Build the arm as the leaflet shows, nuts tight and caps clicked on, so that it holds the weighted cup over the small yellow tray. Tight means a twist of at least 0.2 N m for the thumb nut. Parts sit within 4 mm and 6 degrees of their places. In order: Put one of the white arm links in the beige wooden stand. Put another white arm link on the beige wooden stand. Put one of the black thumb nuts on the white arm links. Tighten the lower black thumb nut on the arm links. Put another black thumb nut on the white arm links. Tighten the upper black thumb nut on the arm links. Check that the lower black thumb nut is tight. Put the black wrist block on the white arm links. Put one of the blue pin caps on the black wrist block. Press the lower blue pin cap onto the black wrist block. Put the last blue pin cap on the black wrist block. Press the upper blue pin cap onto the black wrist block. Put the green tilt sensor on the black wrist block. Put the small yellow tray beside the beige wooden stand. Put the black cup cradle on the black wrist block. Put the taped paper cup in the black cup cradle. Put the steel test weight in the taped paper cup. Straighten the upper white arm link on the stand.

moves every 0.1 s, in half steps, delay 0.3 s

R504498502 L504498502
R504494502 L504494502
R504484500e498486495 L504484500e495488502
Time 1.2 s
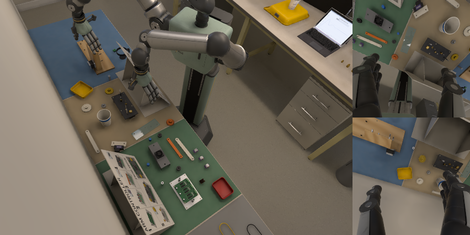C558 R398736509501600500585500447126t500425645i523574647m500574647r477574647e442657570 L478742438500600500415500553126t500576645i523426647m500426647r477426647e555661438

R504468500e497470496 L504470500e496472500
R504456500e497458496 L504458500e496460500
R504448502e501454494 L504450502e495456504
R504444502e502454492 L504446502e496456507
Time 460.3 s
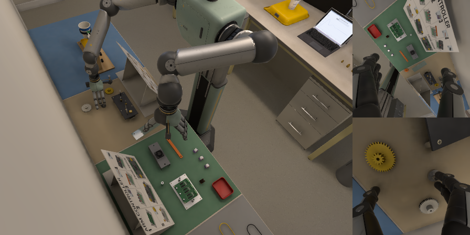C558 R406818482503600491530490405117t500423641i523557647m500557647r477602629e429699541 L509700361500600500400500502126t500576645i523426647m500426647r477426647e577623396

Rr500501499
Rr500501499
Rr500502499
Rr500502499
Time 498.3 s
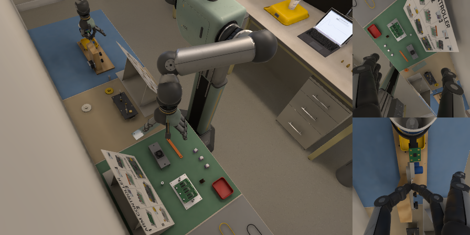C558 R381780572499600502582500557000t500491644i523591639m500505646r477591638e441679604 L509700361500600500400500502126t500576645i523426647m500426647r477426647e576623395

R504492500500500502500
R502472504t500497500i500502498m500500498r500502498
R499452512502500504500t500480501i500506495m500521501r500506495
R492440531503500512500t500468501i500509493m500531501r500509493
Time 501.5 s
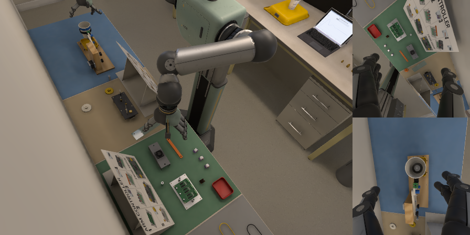C558 R370753594472596508577518561118t500422641i523570646m500557647r477604628e456679621 L509700361500600500400500502126t500576645i523426647m500426647r477426647e576623395

R493530475498424496500t500496498i500495500
R493536475498426496500t500496498i500495500
R498534484498446496500i500496500
R499524490498466498500t500497499i500497500
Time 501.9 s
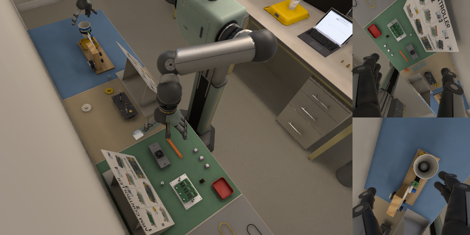C558 R369759589476597492536516592125t500415638i523563647m500557647r477604628e455679620 L509700361500600500400500502126t500576645i523426647m500426647r477426647e576623395

R500510496500484500500t500497499
Rt500498499
R506496501t500497498
Rt500497498
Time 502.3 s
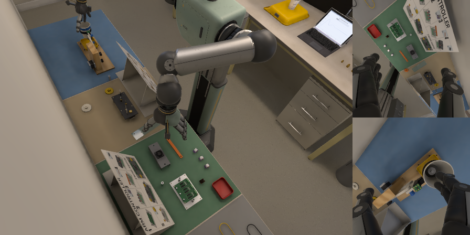C558 R367766585483597484501517599126t500411636i523559647m500557647r477604628e450679615 L508700361500600500400500502126t500576645i523426647m500426647r477426647e576623395

R502500498498500500500
R502508498494500499500
R504516500490500499500
R504524500486500500500t500499499
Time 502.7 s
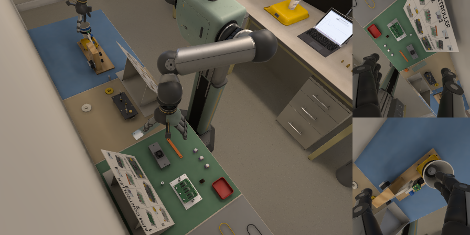C558 R368766585483597484501517599126t500408635i523558647m500557647r477604628e450679615 L509700361500600500400500502126t500576645i523426647m500426647r477426647e576623395

R506530501484500500500t500499499
R506534501488500501500
R504534498492500501500
R502534498
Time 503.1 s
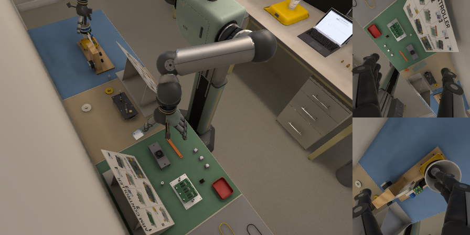C558 R367771585484596476501525597126t500407634i523558647m500557647r477604628e450680615 L509700361500600500400500502126t500576645i523426647m500426647r477426647e576623395

R502534498496502500500
R504532498
R504532498496500502500
R504530500
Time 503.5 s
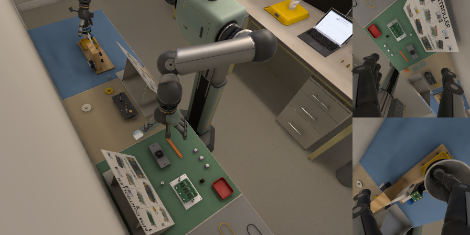C558 R368778585484594471501530596126t500407633i523558647m500557647r477604628e450681615 L509700361500600500400500502126t500576645i523426647m500426647r477426647e576623395

R504526500e489502489
R502518498e489500487
R502512498
hold
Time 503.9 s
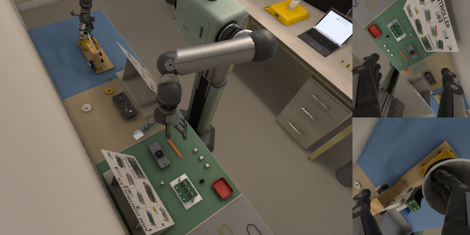C558 R368787585484593468502532595126t500407633i523558647m500557647r477604628e448683613 L509700361500600500400500502126t500576645i523426647m500426647r477426647e576623395

hold
hold
hold
hold
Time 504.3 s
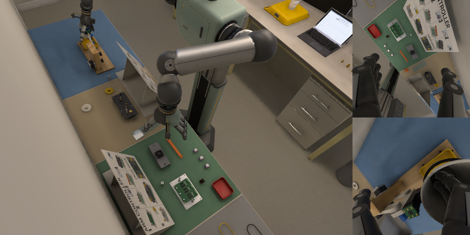C558 R368790585484593468502532595126t500407633i523558647m500557647r477604628e447683612 L509700361500600500400500502126t500576645i523426647m500426647r477426647e576623395

R502498498
R502500500504500500500
R502500500506500499500
R502500500506500499500
R502500500506500501500
R502500502506500501500
